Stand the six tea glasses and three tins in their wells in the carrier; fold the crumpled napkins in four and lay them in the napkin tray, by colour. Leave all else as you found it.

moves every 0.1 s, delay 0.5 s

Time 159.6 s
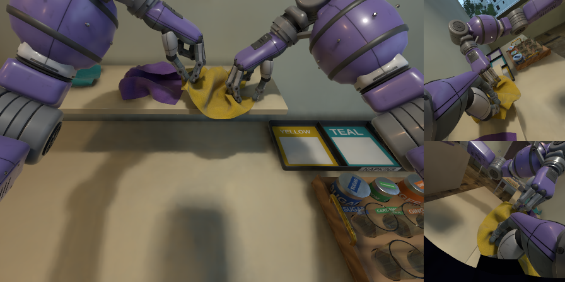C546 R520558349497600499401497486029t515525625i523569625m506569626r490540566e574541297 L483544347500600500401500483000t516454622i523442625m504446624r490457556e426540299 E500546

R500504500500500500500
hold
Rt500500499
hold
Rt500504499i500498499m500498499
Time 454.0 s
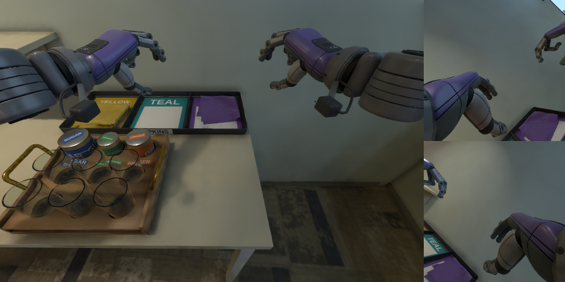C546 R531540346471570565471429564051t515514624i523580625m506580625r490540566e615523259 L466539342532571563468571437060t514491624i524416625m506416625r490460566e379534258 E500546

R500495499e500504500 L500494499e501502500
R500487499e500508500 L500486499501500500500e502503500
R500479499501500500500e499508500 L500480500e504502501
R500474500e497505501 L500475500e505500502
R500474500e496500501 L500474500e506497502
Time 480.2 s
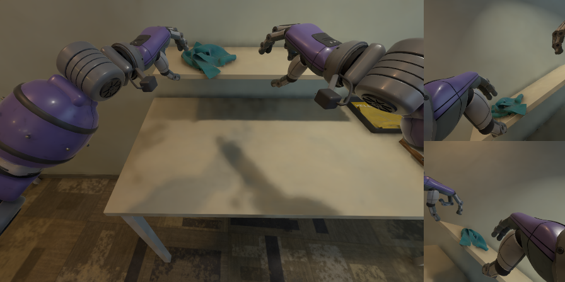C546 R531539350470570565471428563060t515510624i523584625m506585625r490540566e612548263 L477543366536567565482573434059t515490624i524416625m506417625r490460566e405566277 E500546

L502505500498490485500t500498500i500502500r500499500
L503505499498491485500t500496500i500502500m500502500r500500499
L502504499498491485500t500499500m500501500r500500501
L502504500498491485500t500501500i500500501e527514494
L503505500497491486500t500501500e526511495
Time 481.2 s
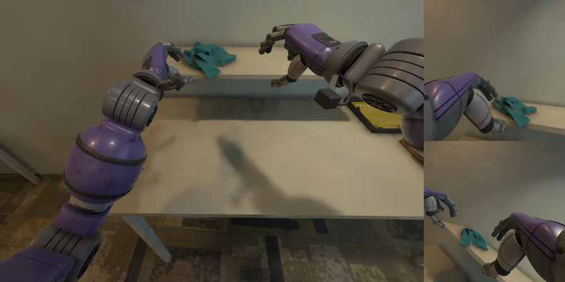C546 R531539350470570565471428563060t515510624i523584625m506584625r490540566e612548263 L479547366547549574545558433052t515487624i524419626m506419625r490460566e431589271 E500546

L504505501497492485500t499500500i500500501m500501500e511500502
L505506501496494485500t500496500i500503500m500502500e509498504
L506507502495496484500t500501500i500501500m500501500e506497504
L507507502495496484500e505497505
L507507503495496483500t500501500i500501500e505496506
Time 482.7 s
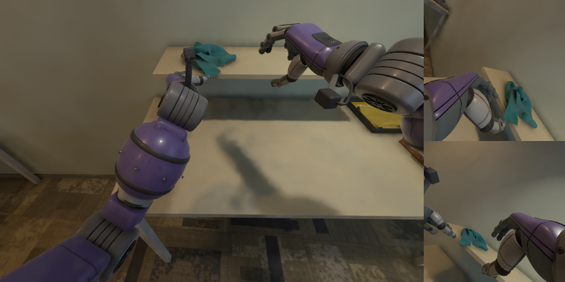C546 R531539350470570565471428563060t515510624i523584625m506585625r490540566e612548263 L488556369552523583585478453046t515483624i524423626m506422625r490460566e448590274 E500546

L508506504495496484500
L507507504495496485500t500499500i500501500e510498501
L506506503495497486500m500501500e500496504
L505505503496498488500e496495505
L505503502497498491500e497496504
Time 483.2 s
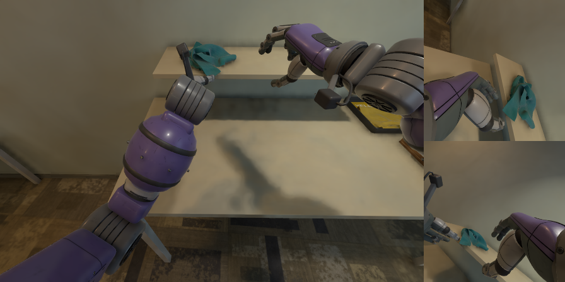C546 R531539350470570565471428563060t515510624i523584625m506584625r490540566e612548263 L492559371552514584576447462042t515482624i524425626m506425625r490460566e451587276 E500546

L503502502498498493500i500499500e498497503
L501501501499499496500
L500500500
hold
hold
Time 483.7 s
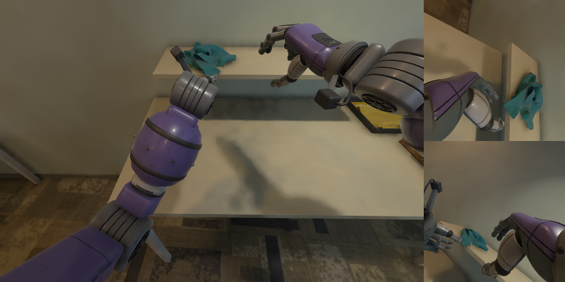C546 R531539350470570565471428563060t515510624i523584625m506585625r490540566e612548263 L495562373550508586561426472040t515481624i524426626m506426625r490460566e455586277 E500546

L501500503
L502500505
L503500507
L504500509
L505500511e500493508
L504500511t500499500i500501500e497492510
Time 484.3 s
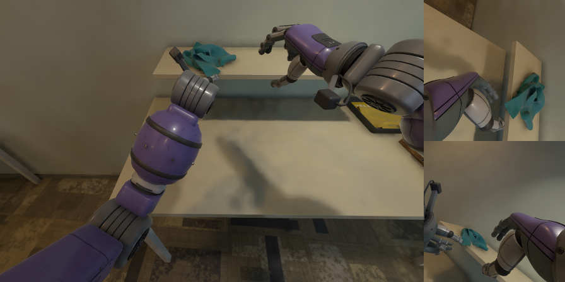C546 R531539350470570565471428563060t515510624i523584625m506584625r490540566e612548263 L496562374549507587558423474041t515481624i524425626m506426625r490460566e455586278 E500546

L503498510e499492508
L503496508t500498500i500502500m500502500e502492507
L503492505t500496500i500502500e500492507
L502491502t500498500i500502500e497492507
L500489502t500498500i500502500m500501500
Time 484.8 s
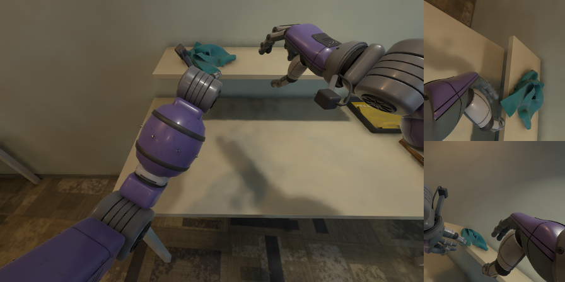C546 R531539350470570565471428563060t515510624i523584625m506585625r490540566e612548263 L498562378549507587558423474041t515481624i524425626m506426625r490460566e455583281 E500546

L499489503t500494499i500504499m500504499r500500499
L499491504t500497500i500503500m500504500r500500501
L500493504t500497500i500502500m500501500r500500501
L500495504t500500501m500501500
L500496503t500499500i500501500
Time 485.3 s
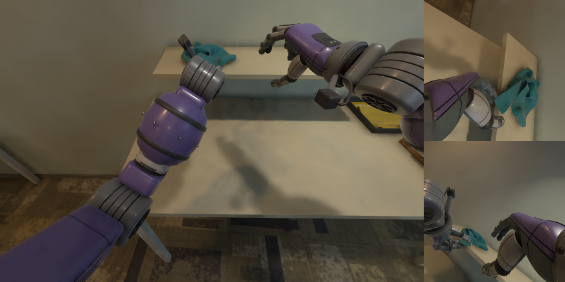C546 R531539350470570565471428563060t515510624i523584625m506585625r490540566e612548263 L499558382549507587558423473035t515478624i524428625m506428625r490460566e455579285 E500546

Lt500494498i500503499m500504499r500500498
L500499501t500498499i500501500m500499500r500500499
Lt500502500m500500501r500500501
L500500500m500500501r500500501
Lt500504501i500498500m500499500
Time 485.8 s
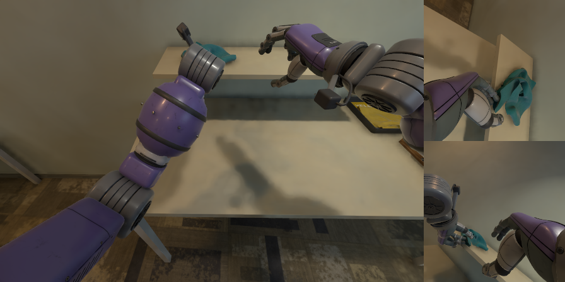C546 R531539350470570565471428563060t515510624i523584625m506585625r490540566e612548263 L499554384549507587558423474028t515474625i524431625m506431625r490460566e456576287 E500546

L500501498m500499500
L500503495t500502500i500498500m500498500
L500505493t500503500i500497500m500497500
L500507493t500502500i500499500m500498500
L500509495t500503500i500497500m500497500
L499511496i500498500
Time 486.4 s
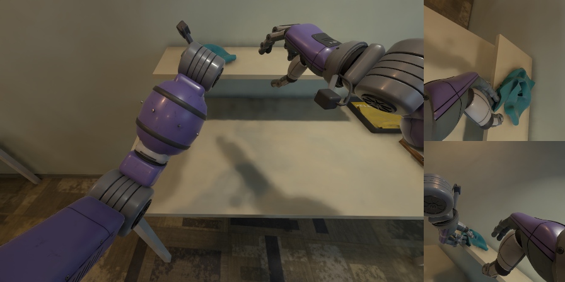C546 R531539350470570565471428563060t515510624i523584625m506584625r490540566e612548263 L499554384549507587558423474027t515474624i524432625m506432625r490460566e456575288 E500546

L499510497t500503500i500497500m500498500
L500510498i500499500e496504497
L500508499i500499500m500499500
L500506499m500499500
hold
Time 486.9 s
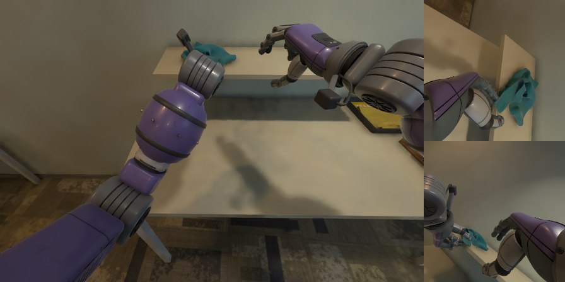C546 R531539350470570565471428563060t515510624i523584625m506585625r490540566e612548263 L499558381549507587558423474035t515478624i524428625m506428625r490460566e455579284 E500546

hold
L500500500
hold
Lt500499500i500501500m500502500
L499500502t500496500
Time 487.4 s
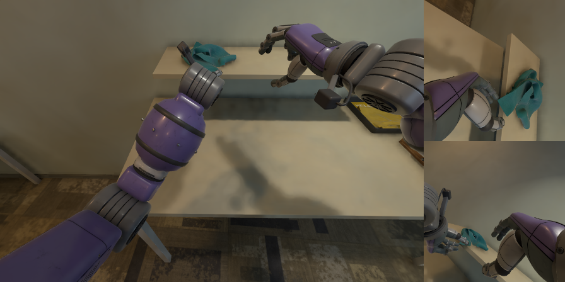C546 R531539350470570565471428563060t515510624i523584625m506585625r490540566e612548263 L499562380549507587558423474039t515480624i524426625m506426625r490460566e454581283 E500546

L497500505t500499500m500501500
L496500506t500496500i500504500m500504500
L497500505t500496500i500506500m500505500
L497500503t500496500m500505500
L496500502t500495500i500506500m500506500
L496500502t500491500m500505500
L497500502t500496500i500505500m500505500
L497500501t500496500i500505500m500505500
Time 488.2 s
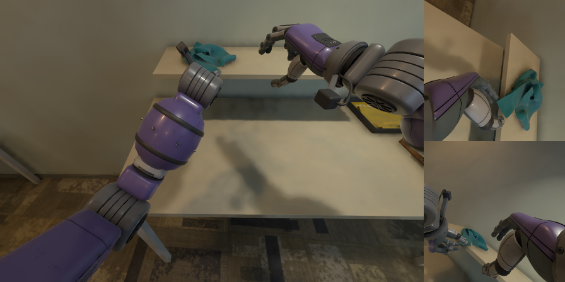C546 R531539350470570565471428563060t515510624i523584625m506584625r490540566e612548263 L498562381549507587558423474035t515478624i524428625m506428625r490460566e454580283 E500546

L497500501t500496500i500505500m500505500
L497501501i500505500m500505500
L498501502t500496500i500505500m500505500
Lt500496500i500505500m500505500
Lt500496500i500505500m500505500
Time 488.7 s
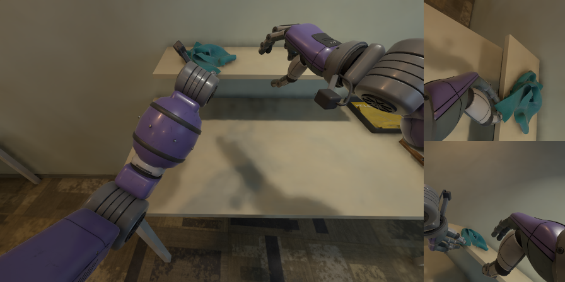C546 R531539350470570565471428563060t515510624i523584625m506584625r490540566e612548263 L496562383549507587558423474016t515468624i524437625m506438625r490460566e453580284 E500546

Lt500495500i500506500m500505500
Lt500495500i500506500m500506500
Lt500494500i500507499m500506500
Lt500492499m500505499
Lt500493498i498504499m499504498
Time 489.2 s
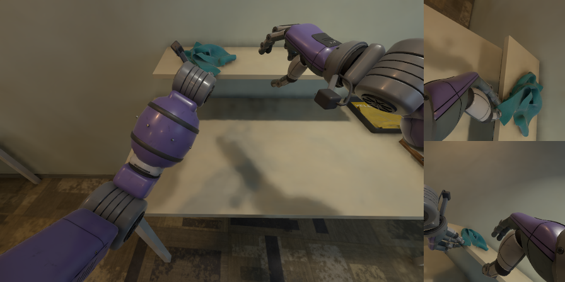C546 R531539350470570565471428563060t515510624i523584625m506585625r490540566e612548263 L495562383549507587558423473004t515463624i524444626m506445626r490460566e452580284 E500546

Lt501488496i497506498m499505497r500500498
Lt502485494i497508497m499506496r500500497
L499500500500500501500r500500497
L499498497502500504500r500500497
L499495493504501507500r500500497
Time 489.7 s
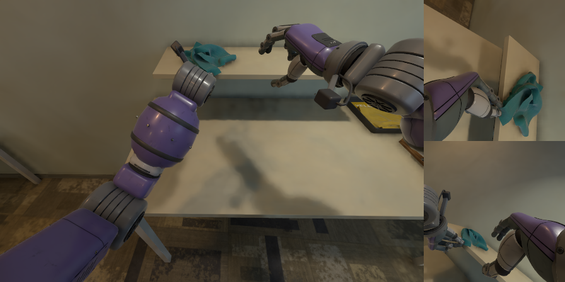C546 R531539350470570565471428563060t515510624i523584625m506585625r490540566e612548263 L495562383549507587558423474000t515461626i525450625m507451627r490460566e452580284 E500546

L499493490506501511500r500500497
L498492489508501514500r500500497e487502498
L498493491508501515500r500499497
L497494494508502516500r500499497
L497495496508502517500
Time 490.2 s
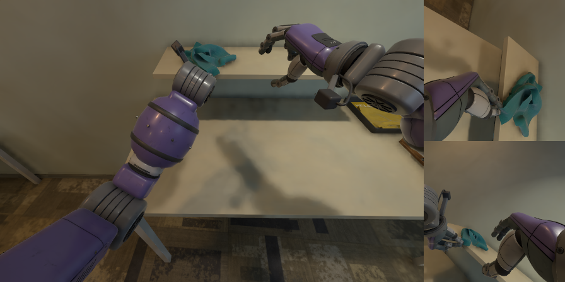C546 R531539350470570565471428563060t515510624i523584625m506585625r490540566e612548263 L495562382549507587561426472000t515459625i525451625m506453625r490460562e451581283 E500546

L498495497509501517500r500499499
L498495497509501516500r500499499e487498501
L498496497508502515500r500499499
L497497498508502516500r500499499
L497496498508501516500
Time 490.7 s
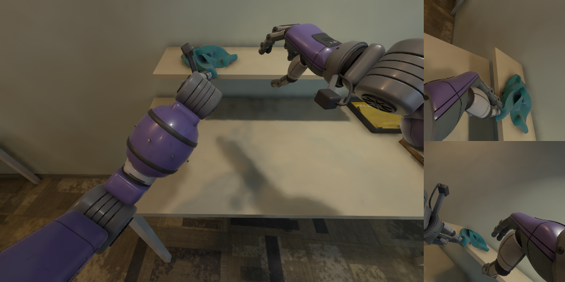C546 R531539350470570565471428563060t515510624i523584625m506584625r490540566e612548263 L493558378549508587577450461000t515459625i525451625m506453625r490459557e445581283 E500546

L497496498508501516500
L497497499508502516500e485495501
L497497499508502516500
L496497498508501516500
L496497498508501516500
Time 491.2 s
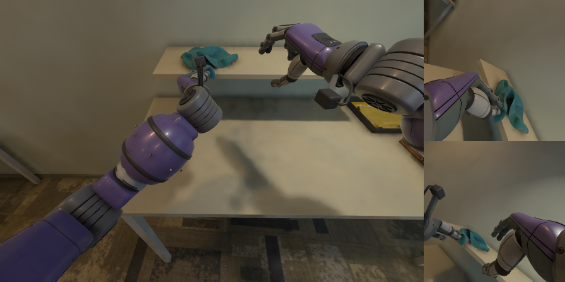C546 R531539350470570565471428563060t515510624i523584625m506585625r490540566e612548263 L492556376549509587586479454000t515459625i525451625m506453625r490457556e439581282 E500546

L496497499508502516500
L496498499508502516500e484493500
L496498499508502516500e483492500
L496498499507502516500e484493499
L496499499507502516500e485494498
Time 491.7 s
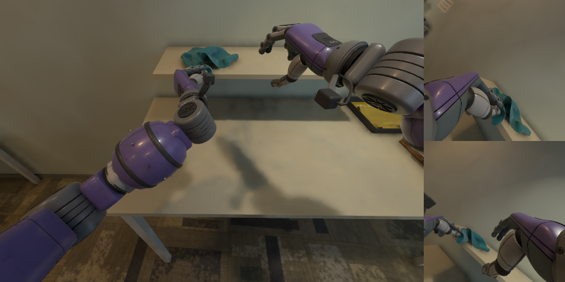C546 R531539350470570565471428563060t515510624i523584625m506585625r490540566e612548263 L491554375547511587586514451000t515458625i525451625m506452625r490457555e432579282 E500546

L495498499508503516500e484493498
L494498500508503516500e484492498
L495499500508502516500e485492498
L495500500508502516500
L495500500508503516500
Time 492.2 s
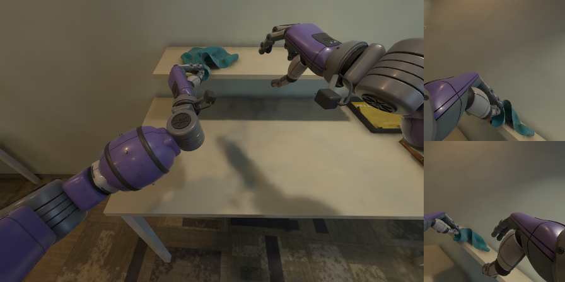C546 R531539350470570565471428563060t515510624i523584625m506584625r490540566e612548263 L488553375547513587574549453000t514458625i525451625m506452625r490457555e422575282 E500546

L495499500507503516500
L495499499507502517500
L495499499508502517500
L495499500508503516500e487489499
L494499500508503516500e487487499
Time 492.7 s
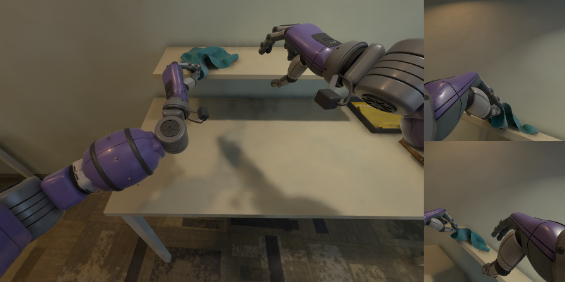C546 R531539350470570565471428563060t515510624i523584625m506584625r490540566e612548263 L486552375546514588555573459000t514458625i525451625m506452625r490457555e416572281 E500546

L495500500507502516500e488489498
L495499500507502515500e490490499
L496500500507502514500
L496499500506502512500
L497500499504502509500
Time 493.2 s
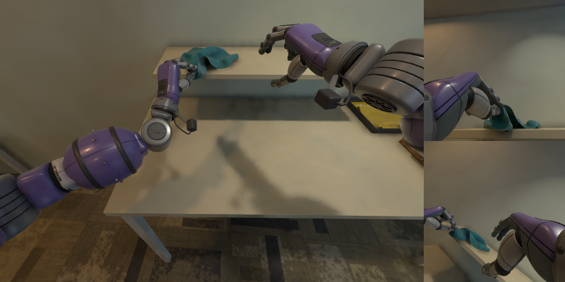C546 R531539350470570565471428563060t515510624i523584625m506584625r490540566e612548263 L483552374545516588527591470000t514458625i525451625m506452625r490457555e409567280 E500546

L497500499503501507500
L499500500502501504500
hold
hold
hold
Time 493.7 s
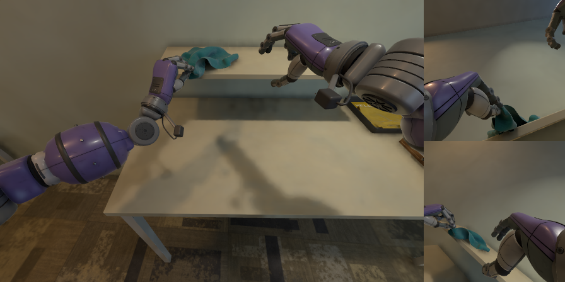C546 R531539350470570565471428563060t515510624i523584625m506585625r490540566e612548263 L480552374544517588500598482000t514458625i525451625m506452625r490457555e403562279 E500546

hold
R497500509
R495500520500501500500
R492500530500502500500
R490500536501503500500 L499500500
R489500539501503500500
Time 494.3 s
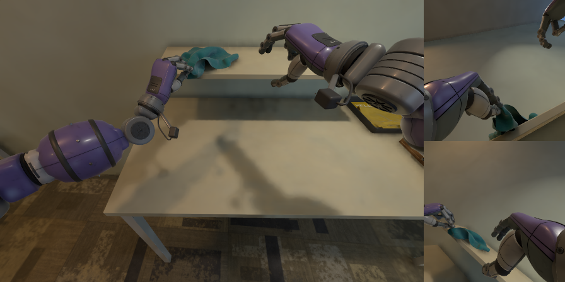C546 R531539350470570565471428563060t515510624i523584625m506585625r490540566e612548263 L480552374544517588492599485000t514458624i525451625m506452625r490457555e402560279 E500546

R489499540500503500500
R489499540501503500500e474498526
R489500541501503500500
R489500541501503500500
R489500541
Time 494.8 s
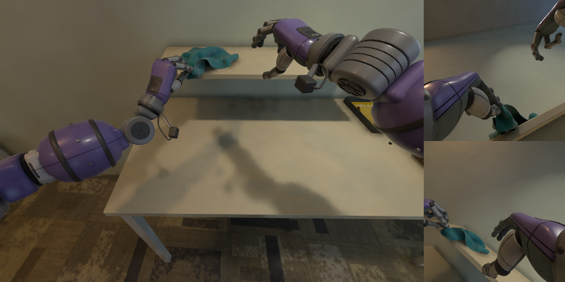C546 R527539364472569566473428564060t515510624i523584625m506585625r490540566e601551275 L480552374544517588493599485000t514458624i525451625m506452625r490457555e402560278 E500546

R490500541501502500500
R491500540501503501500
R490499541501503501500
R489500541501503500500
R489502540501503500500
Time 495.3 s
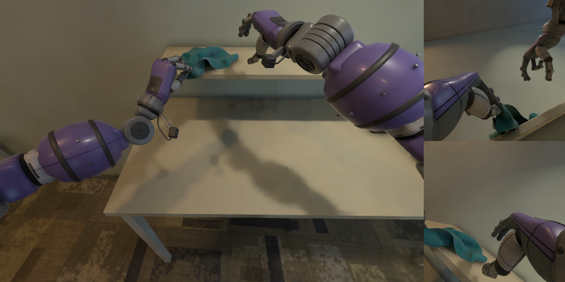C546 R521539386475569568476428565060t515510624i523584625m506585625r490540566e586550289 L480552374544517588493599485000t514458624i525451625m506452625r490457555e402560278 E500546

R489504539501503500500
R489510532
R490515523
R494517515
R498514508
